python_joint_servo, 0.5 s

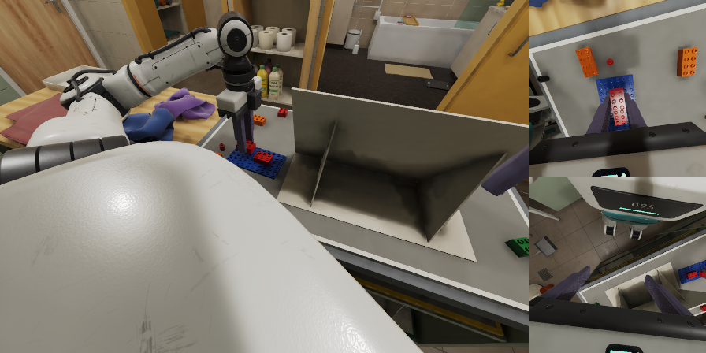R joints 120 14 -66 94 -55 115 -85, 303 -32 317, 0 0 -100, 1 100 0, 128. L joints -13 79 30 119 88 -109 -36, 324 449 61, 1 1 -100, 87 49 1, 30. Torso joints 329. Base. Head 54 49. Camera 115 64 416, 38 54 -75, 81 -58 0
right.servo_j([2.101, 0.246, -1.147, 1.638, -0.954, 2.013, -1.483])
right.gripper.move(0.128)
left.servo_j([-0.233, 1.381, 0.518, 2.079, 1.529, -1.899, -0.629])
left.gripper.move(0.030)
torso.move(0.329)
base.move(0.000, 0.000, 0.000)
head.move(0.951, 0.851)

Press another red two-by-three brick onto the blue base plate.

left.servo_j([-0.248, 1.372, 0.484, 2.083, 1.508, -1.863, -0.632])
left.gripper.move(0.000)
head.move(0.948, 0.851)
